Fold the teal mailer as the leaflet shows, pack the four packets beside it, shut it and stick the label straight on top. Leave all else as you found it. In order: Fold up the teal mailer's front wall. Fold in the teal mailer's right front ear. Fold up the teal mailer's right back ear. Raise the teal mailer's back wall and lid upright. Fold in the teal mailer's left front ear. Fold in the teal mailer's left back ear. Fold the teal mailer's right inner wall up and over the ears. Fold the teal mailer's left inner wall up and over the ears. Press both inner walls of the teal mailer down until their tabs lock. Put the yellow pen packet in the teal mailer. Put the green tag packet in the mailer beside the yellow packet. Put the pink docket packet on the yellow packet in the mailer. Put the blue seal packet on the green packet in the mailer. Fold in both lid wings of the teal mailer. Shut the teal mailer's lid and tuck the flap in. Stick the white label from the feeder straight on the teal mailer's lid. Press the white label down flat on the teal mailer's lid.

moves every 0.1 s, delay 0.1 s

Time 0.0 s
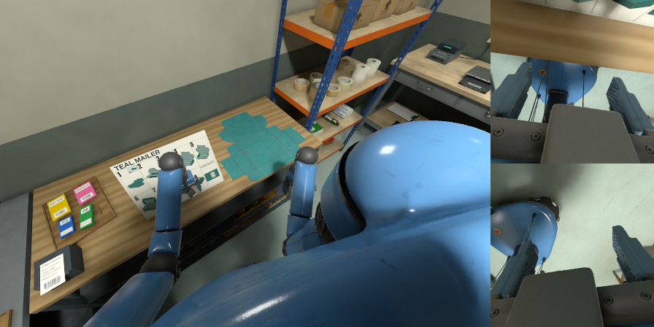C554 R559689353500600500586500552094e544653277 L440681339499600500586501551094e446640261

hold
B501498500
B503493498
B506485497
B509477495
B511470494
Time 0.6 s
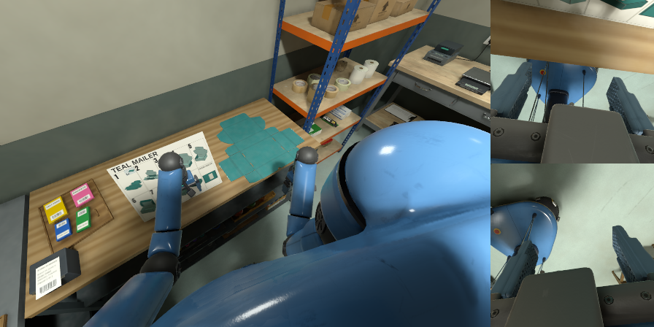C554 R560688353500600501586499552094e545653279 L440681340500600500586500551094e447640263

B514463492
B516457491
B518452490
B520447489
B521443488
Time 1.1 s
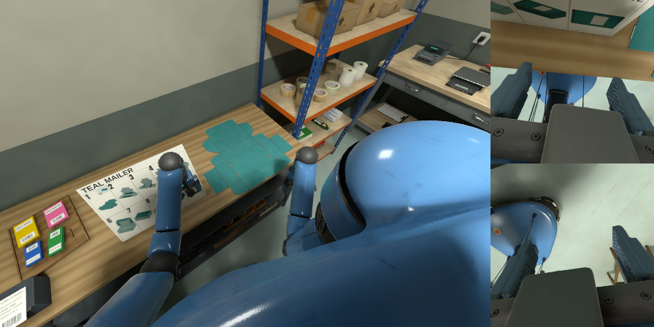C554 R559689353500600500586500552094e545653278 L440681340500600500586500551094e447640262

L501500501 B522439487
B524436487
B525435486
B524435486
B524435486
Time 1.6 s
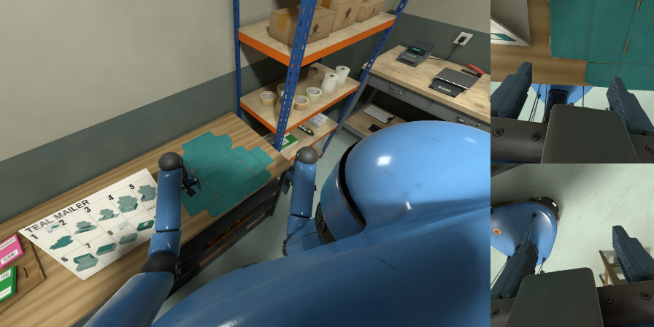C554 R559689353500600500586500552094e541653274 L440681339499600500586501551094e443640258

B524435487
B523437487
B522440487
B521444488
B520449489
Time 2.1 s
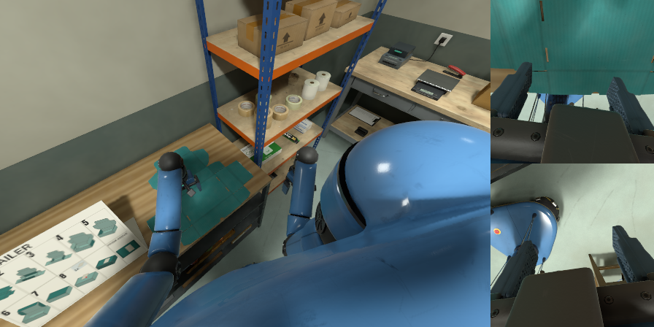C554 R559689353500600500586500552094e541653275 L439681339499600500586501551094e443640258

B518454490
B515459491
B513466493
B511473494
B508480496
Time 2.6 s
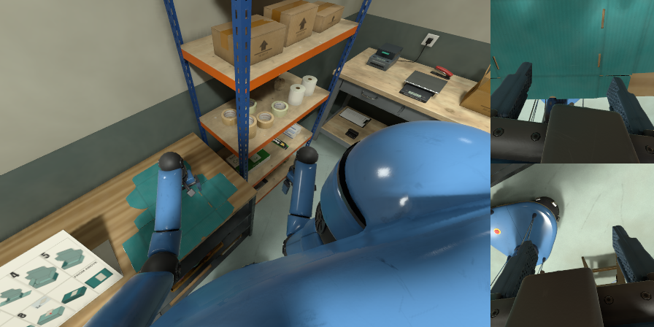C554 R559689352500600500586500552094e543653275 L439681339499600500586501551094e444640259

B504487497
B502494499
hold
hold
hold
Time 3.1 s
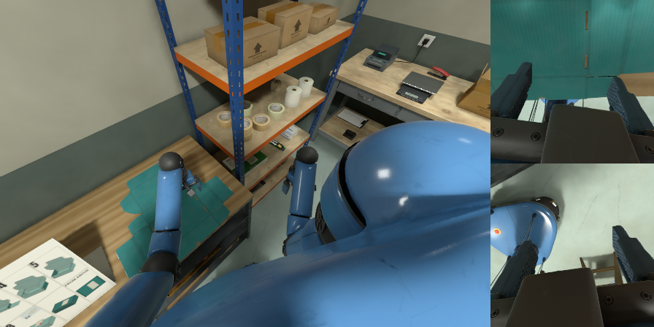C554 R559689353500600500586500552094e544653278 L440681339499600500586501551094e446640262

hold
hold
R476501499501499501460 L479507489501498501460
R451500497502498501460 L456514477503496502460
R441500495502497501460 L446518472504496502460
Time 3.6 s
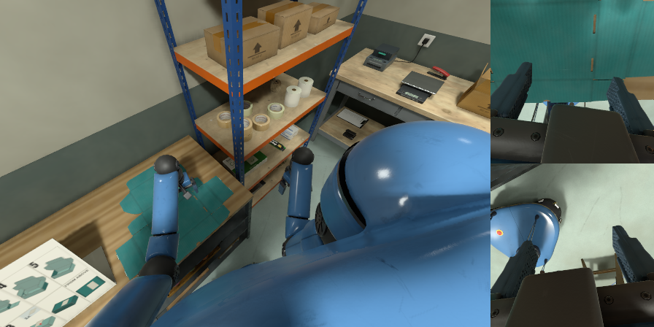C554 R548689352499600501585500553094e542653274 L430684334498600502585501553094e442643255

R440501495502497502500 L445517473504496503500
R441502497502497502460 L446517475503495503500
R444502498502497502472 L448517477503495503461
R445503499502498503500 L448517477503496503500
R445503500502498503500 L447516476503496503500
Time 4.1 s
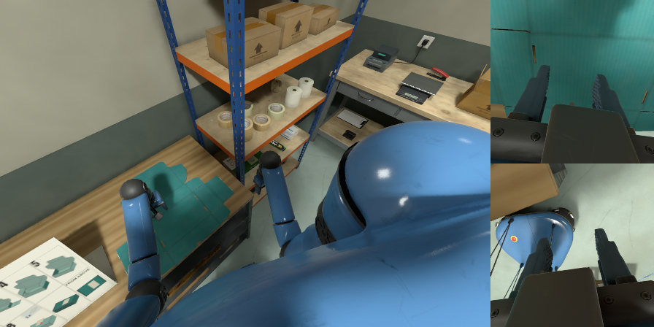C554 R517690351497600505582500557050e541653274 L401694321493599508580500560054e437647244

R445503502502497503500 L446516475503496503500
R445504506502497502500 L446517474503496503500
R446506511502497502500 L446517475503495503500
R447508517502497503500 L449516477503495503500
R451510524503497503500 L459512481502497503500
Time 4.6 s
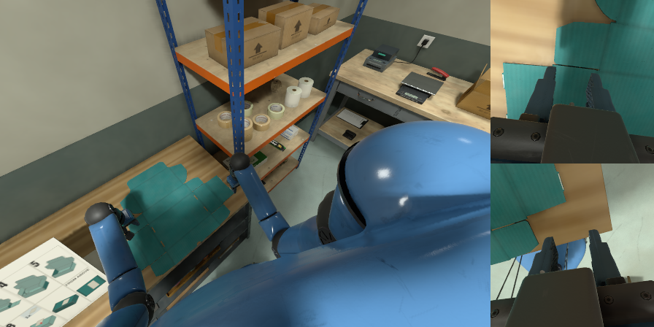C554 R488694355493599508579500562040e534652284 L372703307488598513575500566039e430648238

R454511529503497503500 L471508486502498503500
R456513532502497502500 L482505491
R456514535503497502500 L490503494501499501500
R456514537503497503500 L495501498
R458513536503497503500 L498500499
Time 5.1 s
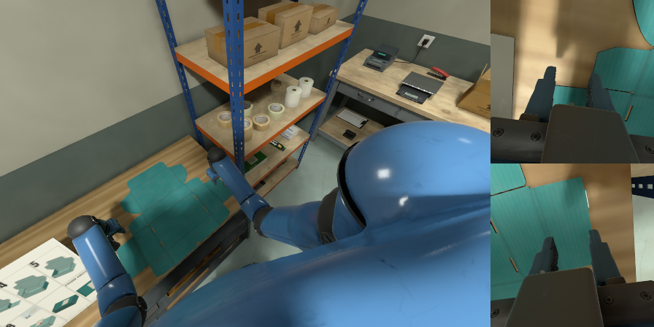C554 R463701372489599512575500566040e518644301 L362706302485598515573500568039e427647236

R464511532503497502500
R472509526502497502500
R482506518502498502500
R490503511
R496500505
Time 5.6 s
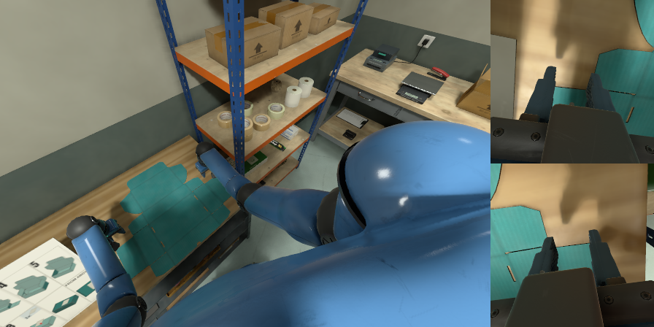C554 R450706384486598515572500569040e507633314 L362706302485598515573501568039e428647236

hold
hold
hold
R501515498 L500515498
R502529496 L501528496
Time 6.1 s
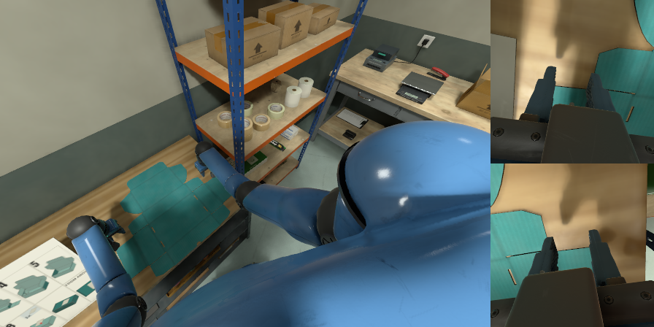C554 R450708384485598515573500569040e506632314 L362708302485598515573501568039e427647236

R502527497 L502526496
R502517498 L502517497500499500500
R507508494 L507509493
R512502489 L512502487
R515502486 L515502484
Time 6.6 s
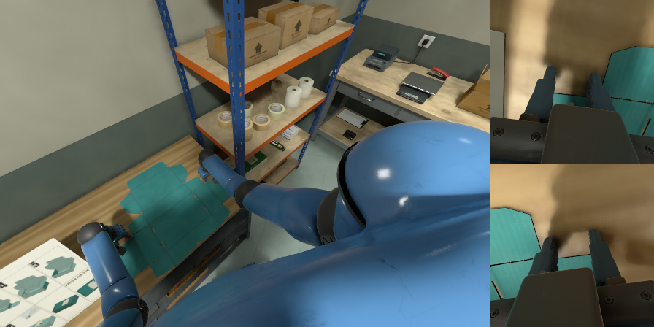C554 R452716381485598516572500569040e509634312 L365716299484598516573501569039e431649233

R514501485 L515501484
R511494489499500499500 L511495489
R506487493 L507487493
R505482492 L507481494
R506482486 L514481491500502501500
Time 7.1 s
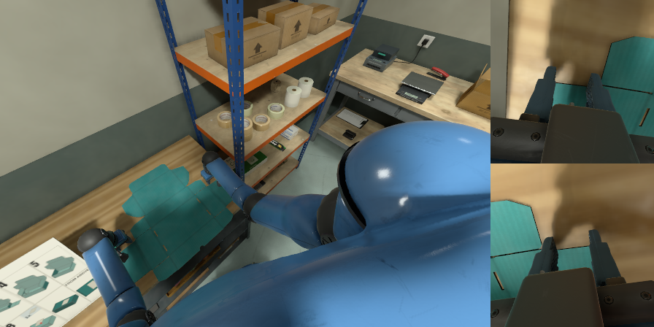C554 R457711376485598515572500569040e514641305 L370711293485598515573501569039e435651228

R500486478 L528486490500513506500
R491491471 L541491490501524512500
R482496462 L550494489501530515500
R476499454 L555496489502533517500
R472501449 L556498488502535518500
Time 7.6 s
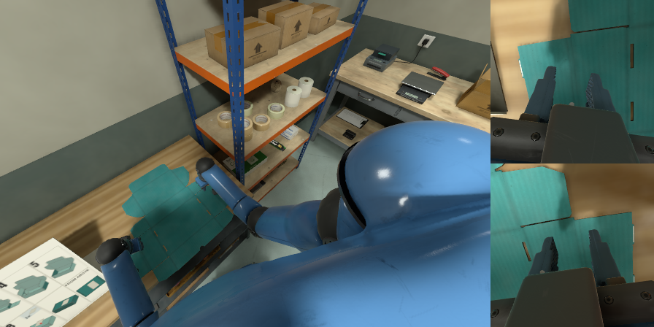C554 R450707358486598515572500569040e516646294 L392706288473593526593518532039e454653207

R472501449 L556499488502535518500
R476500455 L556499489502535517500
R482500464 L556498491502535517500
R488500477 L556498491502535517500
R493501487 L555499491502535517500
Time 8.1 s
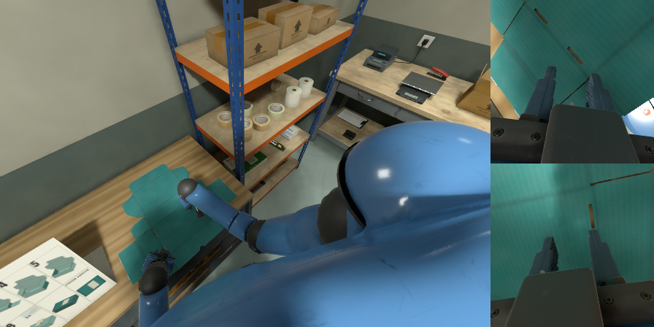C554 R439708337486598515572500569040e515647286 L423705282468581549583549473039e458645177

R497501494 L549499492502531515500
L541500493502526512500
L529500495501519508500
L518500496501512505500
L510500499
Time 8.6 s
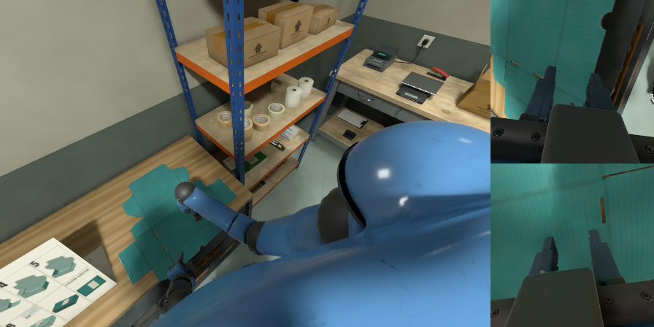C554 R439708335486598515572500569040e516648285 L442704278475574563553565445039e439639167

hold
R500500500 L501500500
hold
R500502500500500500530 L500502500
R500511500 L499513501
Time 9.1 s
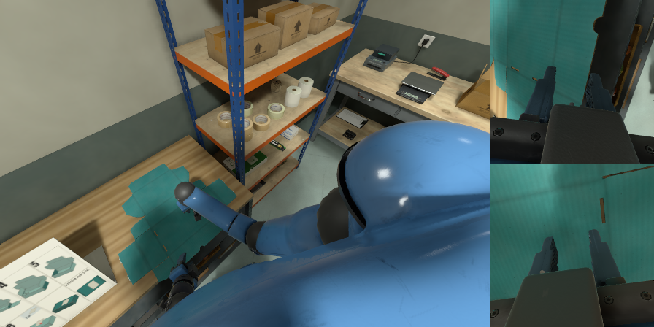C554 R439708335486598515572500569040e515647285 L443705278476574563553565445039e438639167

R501520499 L498525502
R501519499 L496527504
R501514500 L495523506500501500500
R500511500 L492514508
R501511500 L490505510
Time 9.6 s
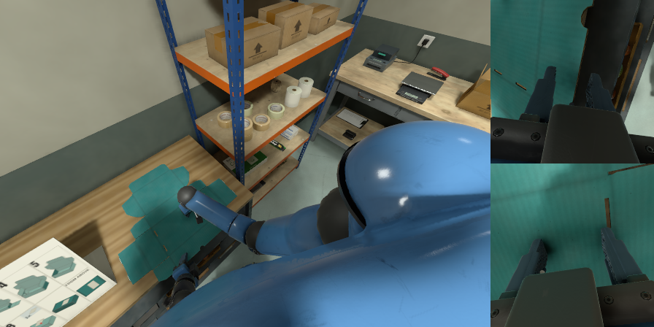C554 R438716336486598515572500569070e514647286 L440717281476573564552565445039e444642172

R501512500 L491500509
L493497508499500500500
L495489507498500499500
L496482506497500497500
L494477510495500495500
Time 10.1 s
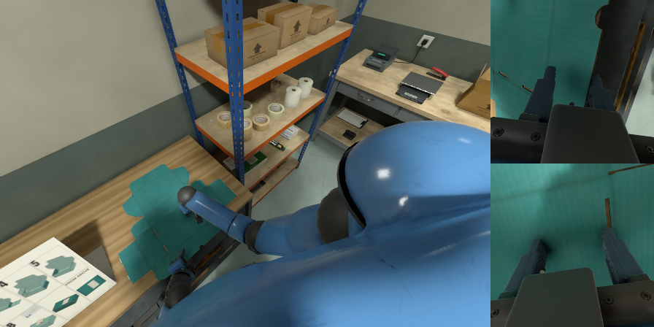C554 R438716336485598516572500569070e514647287 L437713284478576561553562443040e449643173

L491476515493500493500
L487478520491500491500
L484482524489500489500
L481487526488500488500
L480492526487500488500
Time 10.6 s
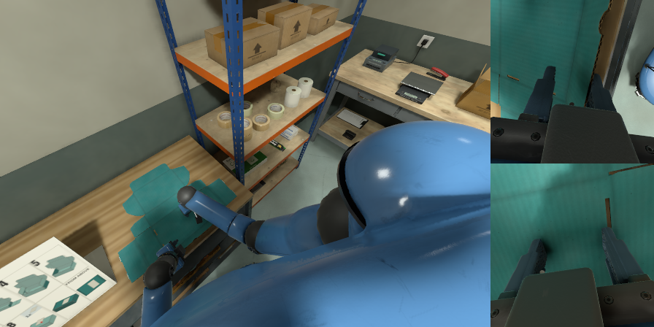C554 R438716336485598516573500568070e514647287 L431703293493588546562540433040e456650190

L479498525487499488500
L479504526488499488500
L480510524488500489500
L484514519488500489500
L498508504491500491500
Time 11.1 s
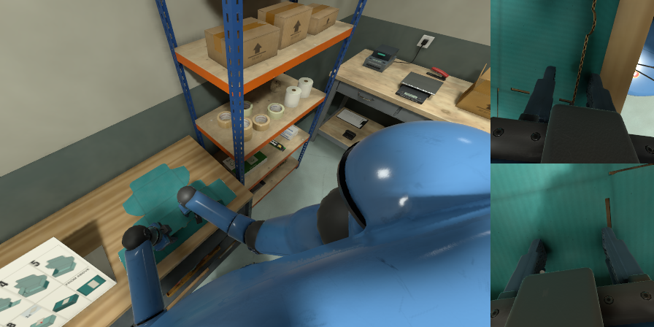C554 R438716336485598516573500568070e514647287 L421705303514596524568508427040e448653218

L512500488494500495500
L519501480497500498500
L519508481
L513515487
L506519494
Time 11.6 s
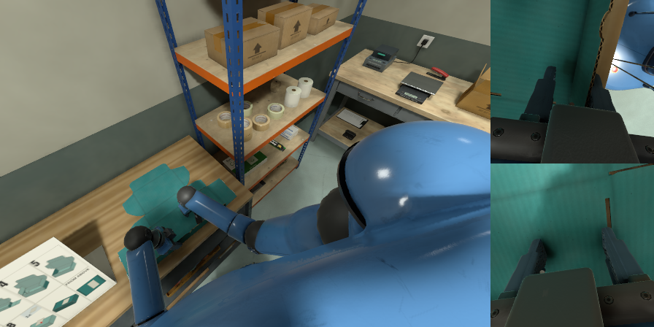C554 R438716336485598516573500568070e513647287 L429707296518597519568501427039e450653214

L502519499
L500516501
L499510502
hold
hold
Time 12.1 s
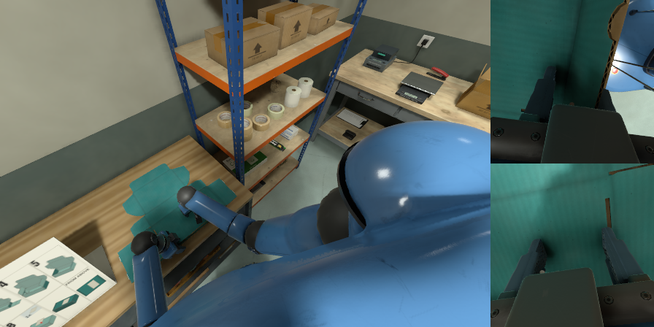C554 R438716336485598516573500568070e514647287 L430714294518597519568501427039e451653211

hold
hold
L498501502
L498501503
L498501503
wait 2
R502512499499499500460 L498501503499500499460
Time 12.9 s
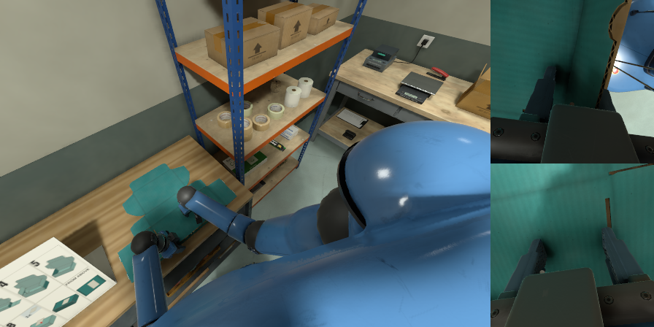C554 R438716336485598516573500568070e514647287 L430714295518597519568501427039e451653211

R503509499499499500460 L497502503
R507493499499500501460 L497502504500501500500
R513475498498502503500 L498501503
R515468498500505504460
R519475495500508502460 L501500499
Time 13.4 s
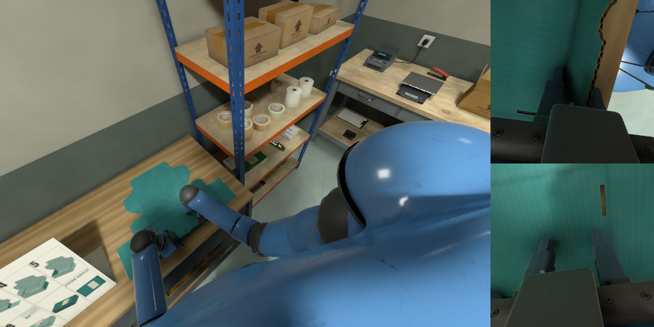C554 R442709335483597515574503567033e521649282 L430715295519597518567501426009e451653211

R521482493500510501500 L501500499
R522486493501510502500 L500500500500501500500
R523488492501510502500 L496500502499505500500
R523488492501510501500 L493500504499508500500
R523489492500511501500 L491500506500509500500
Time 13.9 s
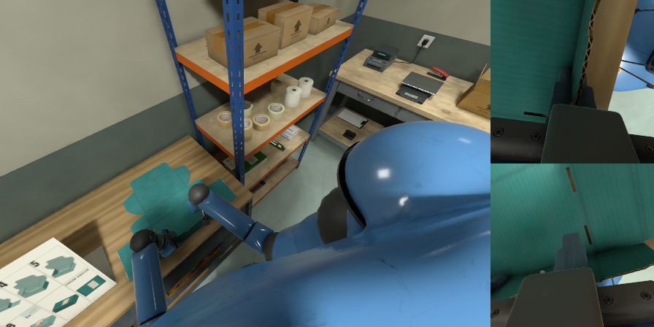C554 R452701332482597519584505554000e530652278 L429715296519597518565501424007e450653213

R522490492500511501500 L491500506500510500500
R521491492501509501500 L492500505500510500500
R518492493501507501500 L492500505499510500500
R510495496 L491500504499510500500
R503498499500502500500 L491500504500510500500
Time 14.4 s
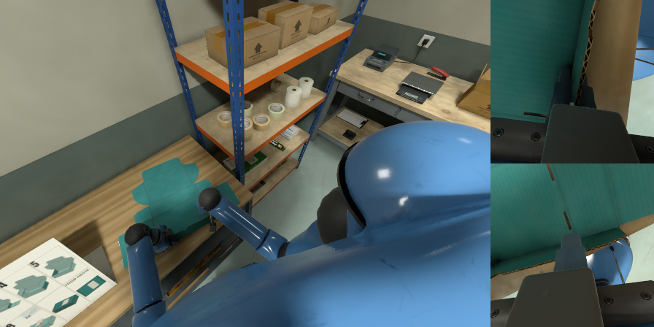C554 R464695327483596523592507538000e540653271 L424715299522597514550501413007e447653220

L492500504500509500500
L493500504500508500500
L496502503500505500500
R500500500 L499504501
L501506500
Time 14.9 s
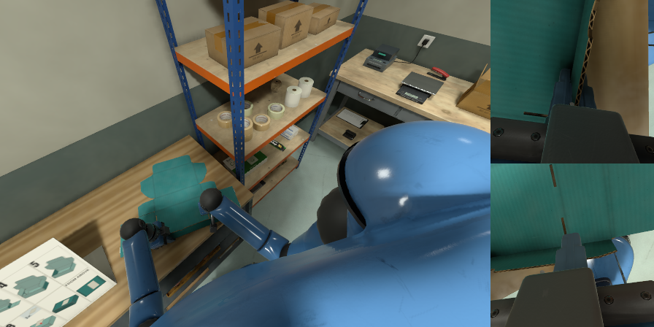C554 R465695327484596523593507537000e540653271 L420715301524597510536501407007e444652225

L501508500
hold
hold
hold
hold
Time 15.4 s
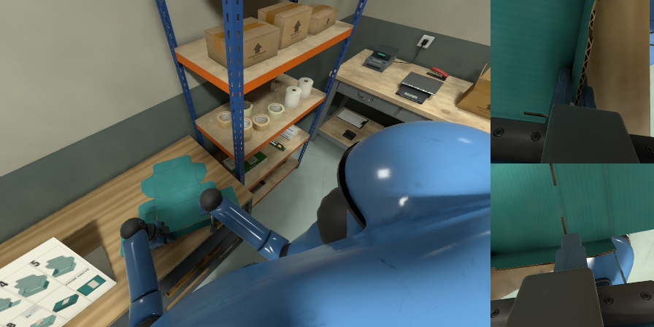C554 R464695327484596523593507537000e540653271 L420715301524596511537502407007e443652226

hold
R498501502
hold
hold
hold
R518502484502500497500
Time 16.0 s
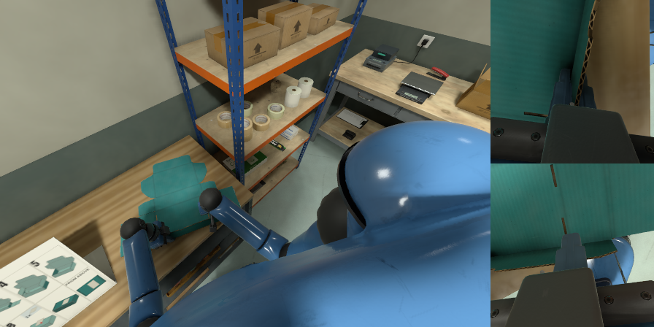C554 R464695328484596523593507537000e539653272 L420715301524596511537501407007e443652226

R534504468503500495500
R529506473502500496500
R514510488501500497500
R503521500499500498500
R498529508496500498500
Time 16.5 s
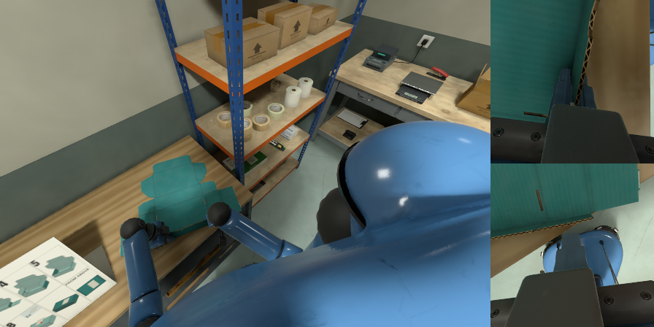C554 R475698318489596527593500537000e551653265 L419715302524596511537502407007e443652226

R494522520495500498500
R490510529494500498500
R484503529493500498500
R477500525494500497500
R471500517495500497500
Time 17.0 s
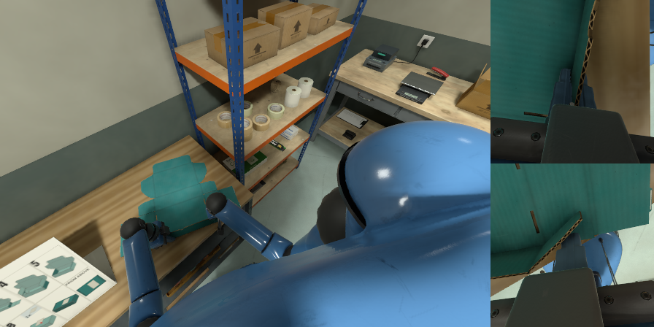C554 R471706327493598517593501537000e540653271 L420715301524597511537501407007e443652226

R469501509496500498500
R469501500496500499500
R470501491496500499500
R474500485496500499500
R480499481496500498500
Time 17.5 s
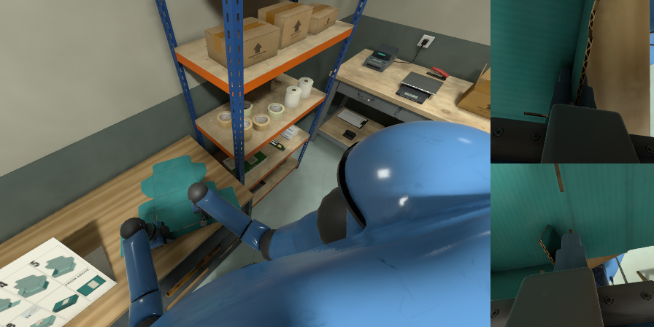C554 R454707329497600509593500537000e522650282 L420715301524597511537501407007e443652226

R486499479496500499500
R491500480497500499500
R495500488
R499500498
R507500516501500501500
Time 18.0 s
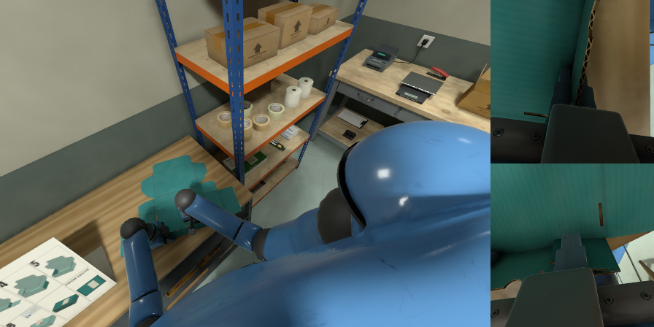C554 R449706320499600504593500537000e520650281 L420715301524597511537502407007e443652226

R516501533504500502500
R529500541506500503500
R538499542506500505500
R534497546501500513500 L501506500500501498500
R525496550495500522500 L500504500500501497500
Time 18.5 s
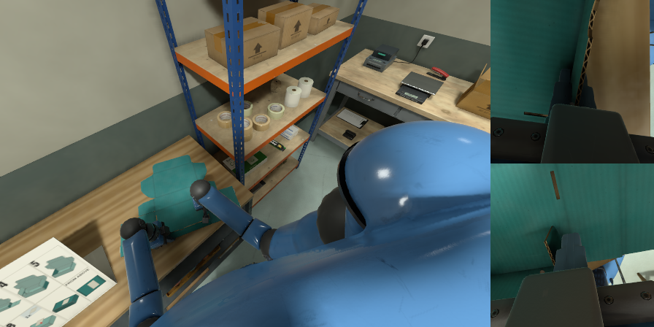C554 R461706335493599511593502537000e528651281 L420715301524597511537501407007e443652225

R519496554492501527500 L500502500501500496500
R514497556492501528500 L500500499501500495500
R504500555492501525500 L500498499501500495500
R495503550493500521500 L500497500501500495500
R493506534495500514500
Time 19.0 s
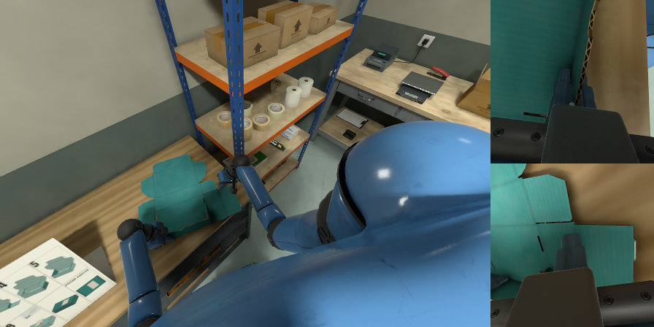C554 R470704367446584497579552532000e531648298 L420714301528595512536501407007e443652225

R494510517497501508500
R495518505498500505500 L501500499501500498500
R494523499499500503500
R486518494
R478507491
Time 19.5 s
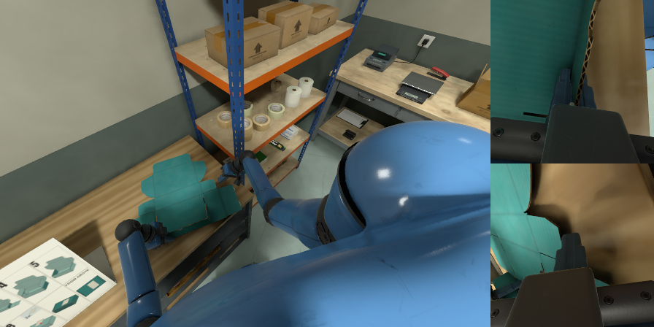C554 R466713373435576493571564528000e529644306 L420713301530595513536501407007e443652225

R479499491501500499500
R484495492501500497500
R483487492502500493500 L502500501
R479481490505498490500
R474482488511490488500 L502500501500502500500
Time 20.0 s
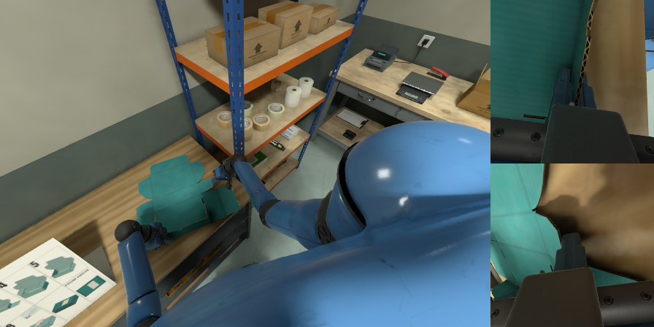C554 R456710369441580495576558531000e525645302 L420714300530595513538501408007e443652225

R471486487516482487500 L502501500499502502500
R469492488518475487500 L501502500499502503500
R469499488519470486500 L501503500499502503500
R472508489519468486500 L501504500498501503500
R476514490517469486500 L501505500498501503500
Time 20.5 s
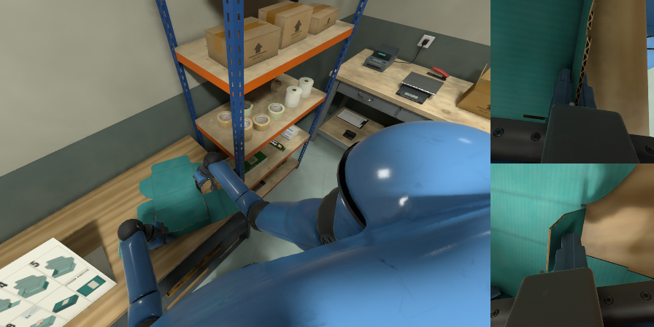C554 R440706363463593503563522574000e513642301 L420715301527596512537501407007e444652225

R481518492513472487500 L500506500
R486519495510477490500 L500508500
R493513498506486494500
R498505500
hold
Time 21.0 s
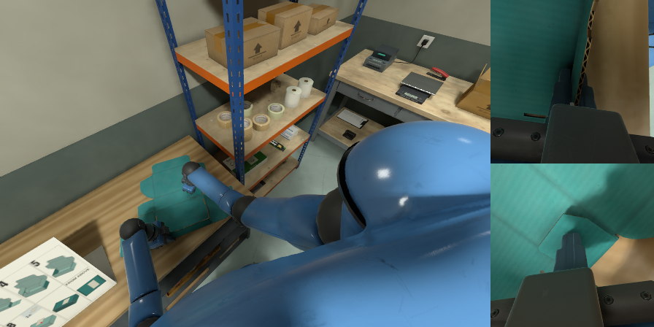C554 R432713361478597510529497596000e503637304 L420715301525596512537501407007e443652226

hold
L501508500
R500499501500499500540
R501486501501491497540 L501509500
R503473501502482495540 L500510500
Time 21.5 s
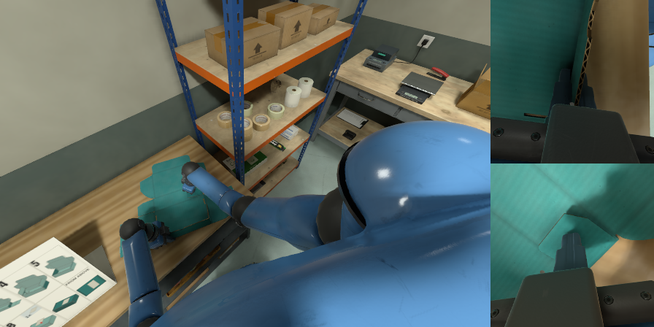C554 R433711360479597510524496597000e504638303 L420715301525596511537501407007e443652226

R505469501502478494540 L500511500
R508472501501477492540 L500513499
R509476502500476490540
R510480504499476489540 L501514499
R512486506498480491540
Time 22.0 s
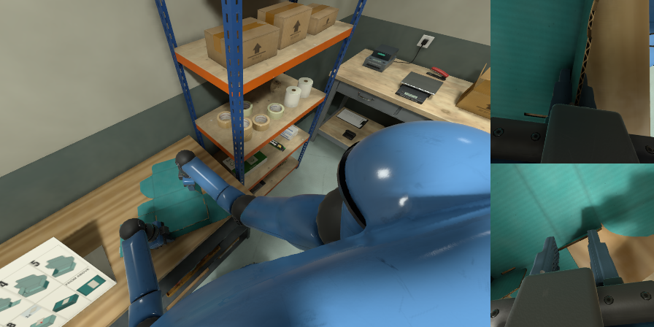C554 R437696361491599505479493598052e502636305 L419715302525596512537502407007e443652226

R513493508498485493540
R513502510498490494527
R511510511498494495500
R505521509498497497500
R500529506
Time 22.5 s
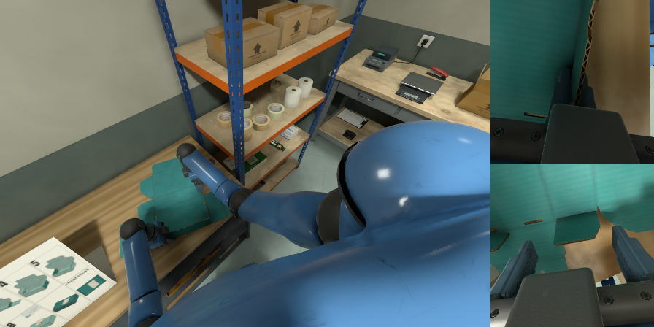C554 R444698365500600500462500592094e501633310 L419715302524596512537502407007e443652226

R499533503
R499531502
R500520498
R501508495
R502501493
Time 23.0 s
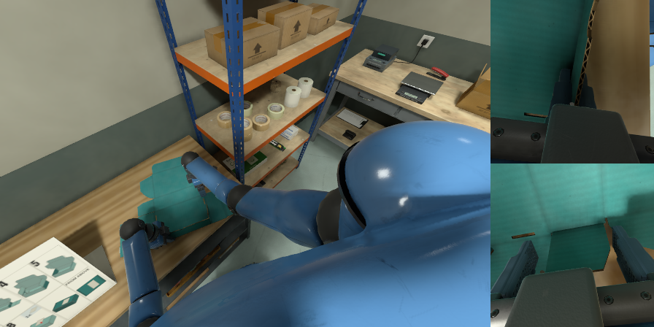C554 R444710364500600500462500593094e500632311 L419715302524596512537502407007e443652226

R503497491
R504493489
R505489488
R506486485
R506485484
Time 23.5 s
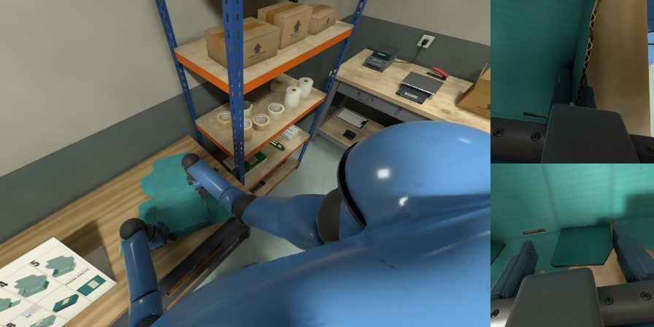C554 R447704358499600502462498593094e506639303 L420715301525596511535501406007e443652226

R506487483
R506491483
R504498488
R502503494
hold
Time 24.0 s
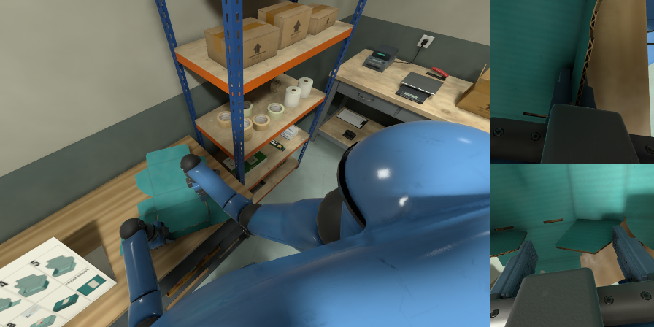C554 R449698353499600502462497593094e509642299 L419715301525596511535501406007e443652226

hold
R506501490497503499500
R512498482497505499500
R513500478 L500514501499498501500
R510503477
